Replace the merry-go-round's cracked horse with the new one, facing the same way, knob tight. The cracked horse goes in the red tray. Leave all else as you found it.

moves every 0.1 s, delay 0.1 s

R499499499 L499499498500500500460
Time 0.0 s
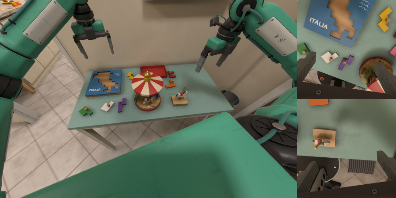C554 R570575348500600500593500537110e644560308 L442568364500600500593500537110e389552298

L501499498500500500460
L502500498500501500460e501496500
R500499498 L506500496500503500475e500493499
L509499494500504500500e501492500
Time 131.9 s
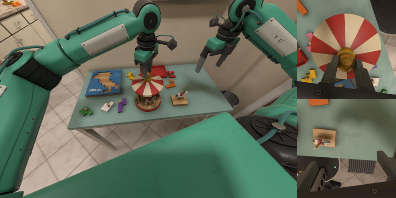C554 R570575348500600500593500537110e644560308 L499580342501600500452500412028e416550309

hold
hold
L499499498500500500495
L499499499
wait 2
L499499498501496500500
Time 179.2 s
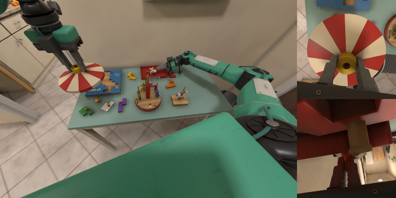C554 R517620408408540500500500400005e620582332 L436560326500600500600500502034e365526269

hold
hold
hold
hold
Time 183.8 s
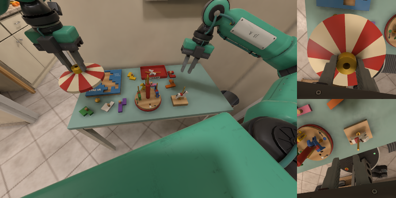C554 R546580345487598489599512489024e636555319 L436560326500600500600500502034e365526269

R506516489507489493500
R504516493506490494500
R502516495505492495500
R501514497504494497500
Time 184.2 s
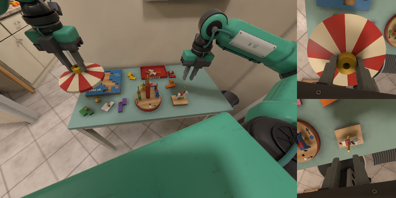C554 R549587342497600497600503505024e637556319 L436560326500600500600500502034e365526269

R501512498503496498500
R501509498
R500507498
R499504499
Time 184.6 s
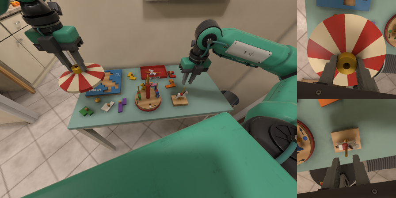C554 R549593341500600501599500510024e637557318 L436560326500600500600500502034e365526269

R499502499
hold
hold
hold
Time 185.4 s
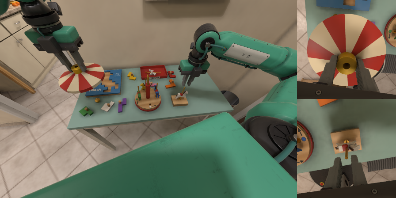C554 R549595341500600500599500510018e638558318 L436560326500600500600500502034e365526269

R499511498
R499512498
R500512498
R500512498e501499500
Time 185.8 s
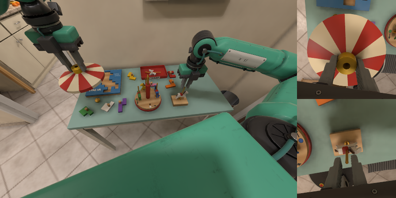C554 R549601341500600500599500510018e638559317 L436560326500600500600500502034e365526269

R499511498
R499509498
R500507498
R500503499
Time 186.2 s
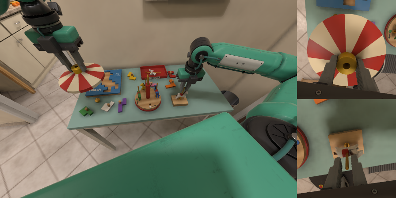C554 R549605341500600500599500510018e638559317 L436560326500600500600500502034e365526269

R500501499
hold
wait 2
R500499499500500500482
hold
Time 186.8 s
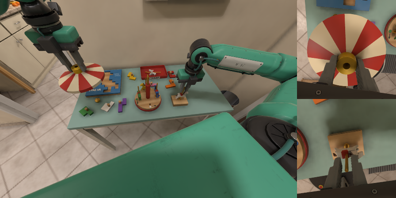C554 R549606341500600500599500510018e639559317 L436560326500600500600500502034e365526269

hold
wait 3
R499498498
hold
R499497499
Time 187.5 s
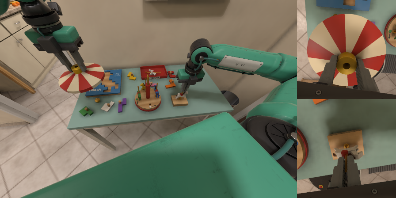C554 R549606340500600500599500510005e638559317 L436560326500600500600500502034e365526269

R499496499
R499495499
R500495499
R500495499
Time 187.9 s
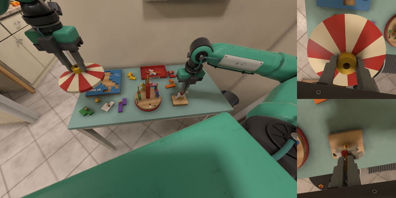C554 R549604341500600500599500510005e638559317 L436560326500600500600500502034e365526269

R500494499
R500494499
R500494498
R500494498
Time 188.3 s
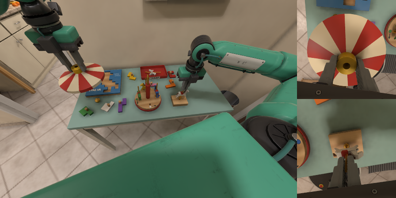C554 R549602341500600500599500510005e638558317 L436560326500600500600500502034e365526269

R500493498
R500493499
R499493499
R499494499
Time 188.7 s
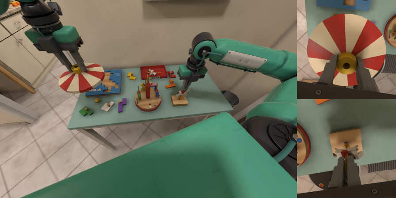C554 R549600340500600500599500510005e638558317 L436560326500600500600500502034e365526269

R499495499
R500497499
hold
hold
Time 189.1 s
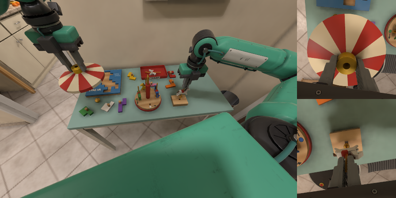C554 R549599341500600500599500510005e638558317 L436560326500600500600500502034e365526269

hold
R499498498
R497497497
R495496497
R494496496
R492495495500499500500
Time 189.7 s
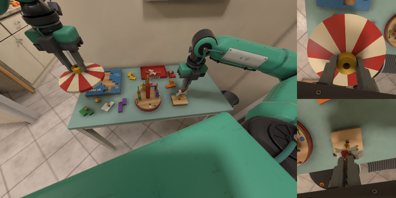C554 R548598340500600500600500510005e637558319 L436560326500600500600500502034e365526269

R490494495
R488492494500499500500
R486492493
R484493492500499500500
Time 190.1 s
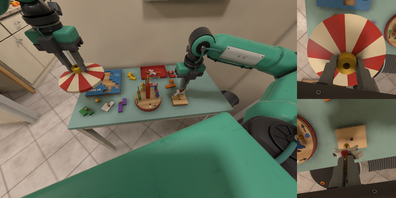C554 R543595338500600500599500511005e633557324 L436560326500600500600500502034e365526269

R483494492500498500500
R481496491
R480498491500499500500e480495518
R479499491500498500500e478497519
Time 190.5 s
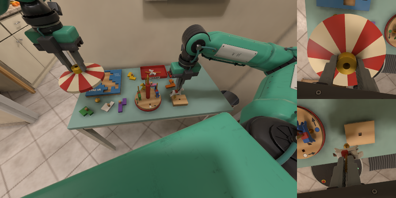C554 R536594335500600500599500513005e626556331 L436560326500600500600500502034e365526269

R478499490500498500500e477500520
R477500490500498500500e475500520
R476500491e474497519
R476500490500498500500
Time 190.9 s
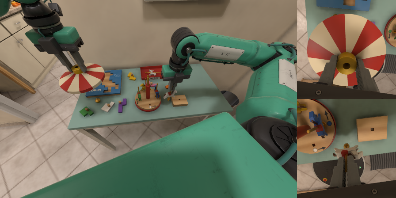C554 R526595331500600500599500516005e616556339 L436561326500600500600500503034e365527269

R476498490
R476498490500498501500
R477499489
R478500489500498500500
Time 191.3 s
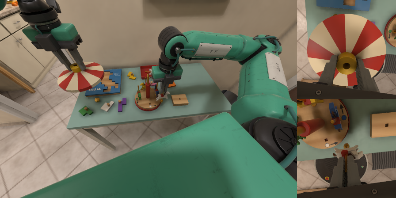C554 R516593327500600500598500519005e604553347 L436559326500600500600500502034e365525269

R479500491
R479500495500499500500
R481501499500499501500
R486503505500499501500
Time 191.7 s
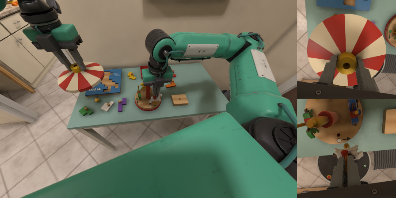C554 R507593325500600500598500521005e593553351 L436559326500600500600500502034e366525269

R491504509500499500500
R495505510500499500500
R497506508
R499507505501499500500
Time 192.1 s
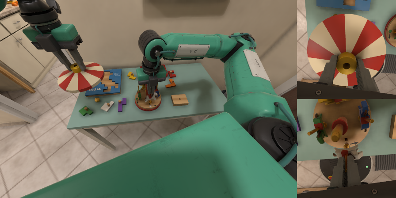C554 R503595329500600500598500522005e592555352 L436559326500600500600500502034e366525269

R500506502
R500504500
R500502499
hold
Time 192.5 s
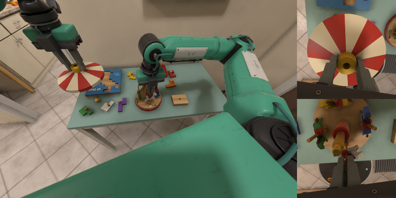C554 R503598330500600500597500523005e592556352 L436559326500600500600500502034e365525269

hold
hold
R501500499
hold
hold
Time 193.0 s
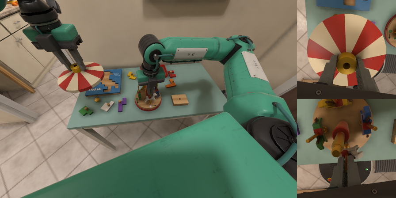C554 R503598330500600500597500523005e592557352 L436559326500600500600500503034e365525269

hold
R500500498
hold
R500500499
R500500499
hold
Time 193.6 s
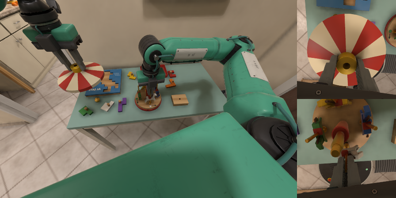C554 R503599330500600500597500523005e592557352 L436559326500600500600500502034e365525269

R501501499
hold
R500501499
R500501499
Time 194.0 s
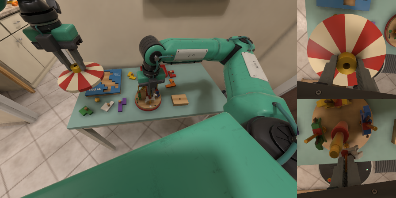C554 R503599330500600501597500523005e592557352 L436559326500600500600500502034e365525269

R500502499
R500502499
hold
R500501498
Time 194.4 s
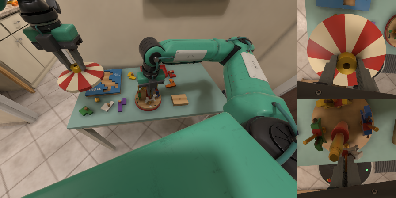C554 R503600330500600500597500523005e592558352 L436559326500600500600500502034e365525269

R500502498
R500502499
R500502499499500500500
R500502499
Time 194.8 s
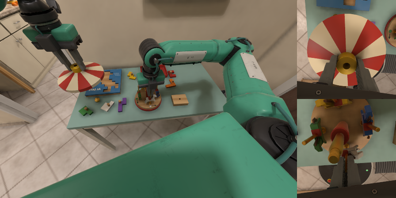C554 R503601330500600500597500523005e592558352 L436559326500600500600500502034e365525269

R500502498
R500501498
R500501498
R500501498
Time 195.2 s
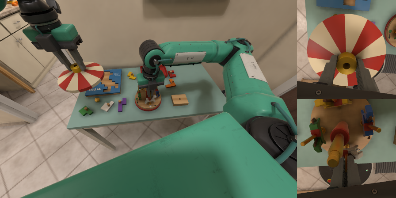C554 R503602330500600500597500523005e592559352 L436559326500600500600500502034e365525269

R500502498
R500499499
hold
hold
hold
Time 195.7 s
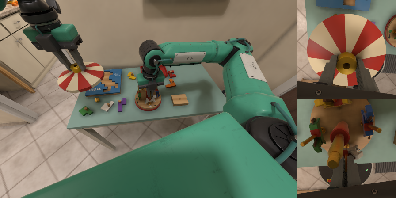C554 R503602330500600500597500523005e592559352 L436559326500600500600500503034e365525269

hold
hold
R500499498500500500522
hold
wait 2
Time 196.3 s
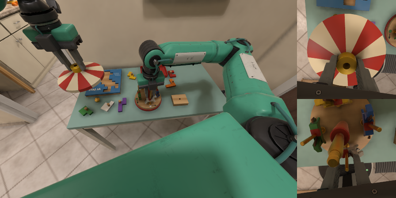C554 R503602329500600500597500523027e592559352 L436559326500600500600500502034e365525269

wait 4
R501500499
hold
hold
hold
R500497499
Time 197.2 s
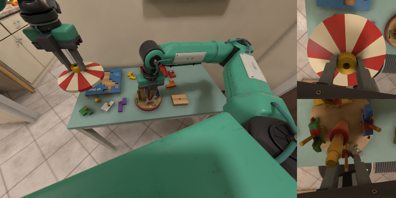C554 R503603329500600500597500523027e592559352 L436559326500600500600500502034e365525269

R500495499
R500492499
R500488499500499500500
R501483499
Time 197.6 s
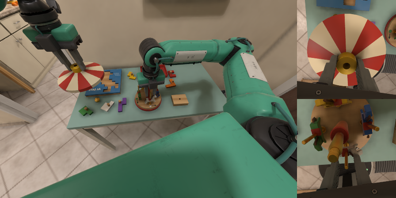C554 R503599329500600500597500523027e592558352 L436559326500600500600500502034e365525269

R501479499
R502476499500499500500
R504474500
R511473502
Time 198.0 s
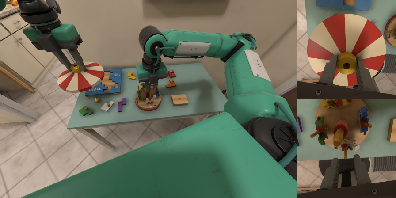C554 R504590330500600500597500524027e592553352 L436559326500600500600500502034e366525269

R519475503500499500500
R528483505
R534491508500499500500e535500483
R537494510500498500500e540501479
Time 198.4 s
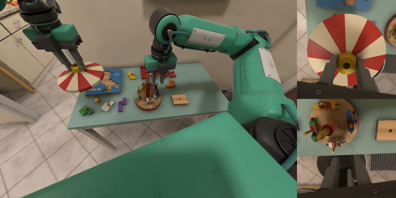C554 R515582332500600500597500526027e604551346 L436560326500600500600500502034e365526269

R538495511
R539494511500499499500
R540494510500499499500
R540494510
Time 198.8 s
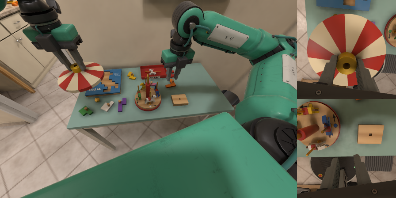C554 R532580338500600500596500528027e621552335 L436559326500600500600500502034e365526269

R540495510501499500500
R538495510501498500500
R537496509
R534496509500499499500
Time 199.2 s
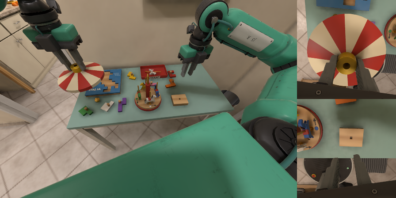C554 R549578342499600500595501530027e634554322 L436559326500600500600500502034e365526269

R531496508
R528496507500499499500
R527496506
R523496505
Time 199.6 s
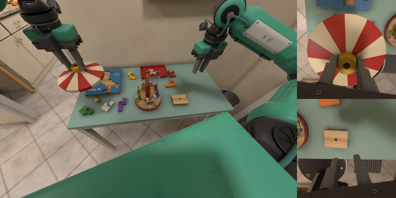C554 R562577346500600500595500531027e642555312 L436559326500600500600500502034e365526269

R520496504500499500500
R516497504
R513498502
R509498501
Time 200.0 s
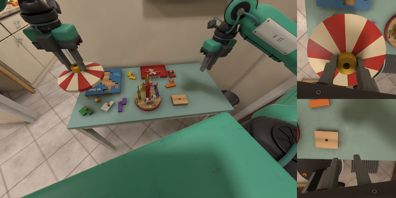C554 R569576348500600500595500532027e645555306 L436559326500600500600500502034e365526269

R506498500
hold
hold
hold
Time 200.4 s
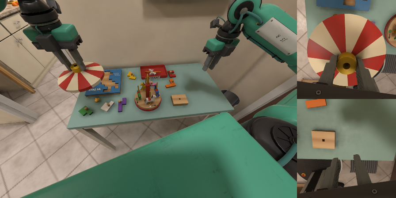C554 R571576348500600500595500532027e646555305 L436559326500600500600500503034e365526269

hold
hold
R499498498
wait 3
L501499499
L503499499
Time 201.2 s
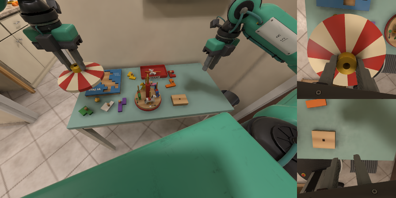C554 R571576348500600500595500532027e645555305 L436559326500600500600500502034e365526269

L506499500
L509499501
L512499502
L515499503
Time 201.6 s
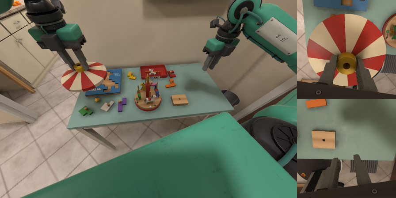C554 R571576348500600500595500532027e645555305 L440559327500600500600500503034e368525272

L519498503
L521498504
L523499505
L525500506
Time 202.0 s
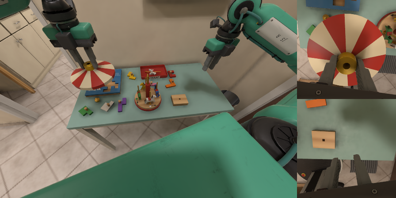C554 R571576348500600500595500532027e645555305 L449559329500600500600500502034e374524278

L527499506
L529498506e522493516
L530499506e524493516
R499499498 L531499506e525495517
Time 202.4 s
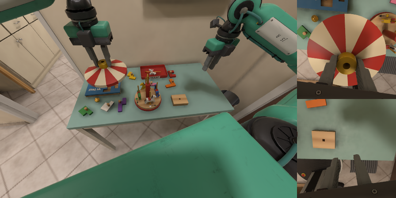C554 R571576348500600500595500532027e645555305 L462559333500600500600500503034e383521285

L533499507e527496518
L533498508
L532498508
L531498508
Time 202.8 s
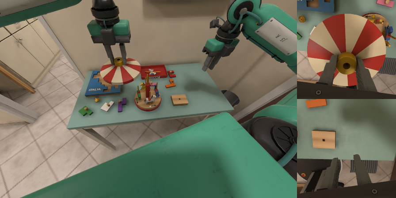C554 R570576348500600500595500532027e645555305 L476559336500600500600500503034e395519293

L530499507
L530500506
L529499506
L527499506e528497509
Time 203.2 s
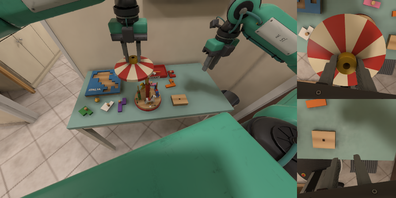C554 R570576348500600500595500532027e645555305 L489560340500600500600500502034e407519298

L525502505e525498508
L521505503e521501507
L515508502
L509511501
